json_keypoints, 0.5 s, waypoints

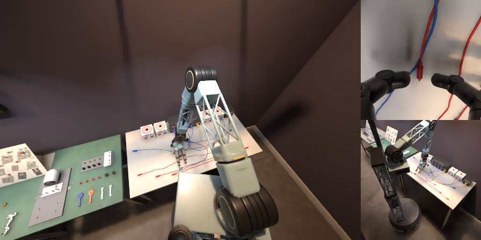R 462 293 932, -11 13 -99, -86 -51 2, 32, tips 0 -29 158, 30 125 157, 0 27 161, -30 125 156. Base. Head 6 53. Camera 15 211 1993, 60 6 -80, 10 -100 0
{"arm": {"points": [474.3, 277.2, 1050.4, 483.9, 306.6, 931.6, 439.4, 280.1, 932.7], "thumb": [0.0, -28.6, 157.8], "index": [30.3, 125.0, 156.6], "middle": [0.0, 26.6, 160.5], "ring": [-30.3, 125.3, 156.4]}, "base": [0.0, 0.0, 0.000], "head": [0.098, 0.921]}

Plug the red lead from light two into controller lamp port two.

{"arm": {"points": [473.4, 277.9, 1045.2, 482.4, 307.2, 926.4, 438.6, 280.1, 927.5], "thumb": [0.0, -28.7, 158.0], "index": [30.3, 125.6, 156.0], "middle": [0.0, 25.6, 160.6], "ring": [-30.3, 126.0, 155.7]}, "base": [0.1, 0.0, 0.000]}
